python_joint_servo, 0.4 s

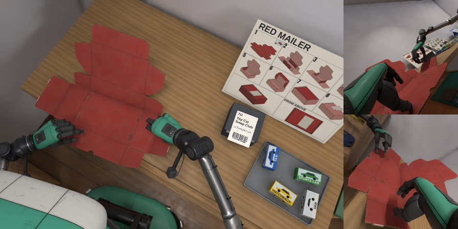R joints 23 45 -29 121 71 -56 -37, 428 -69 66, 19 22 -96, 26 93 27, 32, tips 15 23 125, 24 71 126, 6 71 125, -10 40 67, -21 39 60. L joints -34 14 21 124 116 -57 -95, 335 193 52, 53 -59 -61, -40 46 -79, 39, tips 15 0 125, 15 -64 126, 6 -44 75, -10 -40 66, -22 -39 59. Torso joints 227. Base. Camera 190 -183 960, 33 9 -94, 32 -95 2
right.servo_j([0.399, 0.792, -0.512, 2.118, 1.244, -0.985, -0.642])
right.gripper.move(0.032)
right.move_thumb(0.015, 0.023, 0.125)
right.move_index(0.024, 0.071, 0.126)
right.move_middle(0.006, 0.071, 0.125)
right.move_ring(-0.010, 0.040, 0.067)
right.move_little(-0.021, 0.039, 0.060)
left.servo_j([-0.594, 0.252, 0.368, 2.157, 2.033, -0.998, -1.651])
left.gripper.move(0.039)
left.move_thumb(0.015, 0.000, 0.125)
left.move_index(0.015, -0.064, 0.126)
left.move_middle(0.006, -0.044, 0.075)
left.move_ring(-0.010, -0.040, 0.066)
left.move_little(-0.022, -0.039, 0.059)
torso.move(0.227)
base.move(0.000, 0.000, 0.000)

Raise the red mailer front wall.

right.servo_j([0.709, 0.458, -0.831, 1.945, 0.951, -1.228, -0.496])
right.gripper.move(0.060)
right.move_thumb(0.015, 0.009, 0.125)
right.move_index(0.024, 0.085, 0.126)
right.move_middle(0.006, 0.085, 0.125)
right.move_ring(-0.010, 0.041, 0.066)
left.servo_j([-0.687, 0.271, 0.402, 2.069, 2.149, -1.240, -1.810])
left.gripper.move(0.021)
left.move_thumb(0.015, -0.021, 0.126)
left.move_little(-0.021, -0.039, 0.059)
torso.move(0.226)
